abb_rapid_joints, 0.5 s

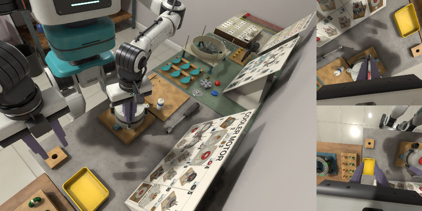R joints 103 47 -96 84 98 -95 30, 521 -287 201, 0 0 -100, -13 99 0, 39. L joints 89 0 -89 65 89 -91 -124, 501 -44 120, 0 0 -100, -16 -99 0, 9. Torso joints 366. Base. Camera 816 -254 654, -43 48 -76, 62 77 13
T_ROB_R: MoveAbsJ [103.0,46.7,-95.6,84.2,98.5,-94.6,29.9], vmax, fine, tool0;
T_ROB_R: g_MoveTo 39.5;
T_ROB_L: MoveAbsJ [88.9,-0.1,-89.0,65.4,88.8,-90.6,-123.5], vmax, fine, tool0;
T_ROB_L: g_MoveTo 9.2;
Set_torso [365.9];
Set_base [0.0,0.0,0.0];

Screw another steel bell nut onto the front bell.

T_ROB_R: MoveAbsJ [102.6,46.8,-95.8,84.4,98.2,-94.1,30.0], vmax, fine, tool0;
T_ROB_L: MoveAbsJ [88.7,-0.2,-89.5,65.4,88.7,-90.2,-145.1], vmax, fine, tool0;
T_ROB_L: g_MoveTo 23.2;
Set_torso [369.8];
Set_base [-0.1,0.1,0.0];
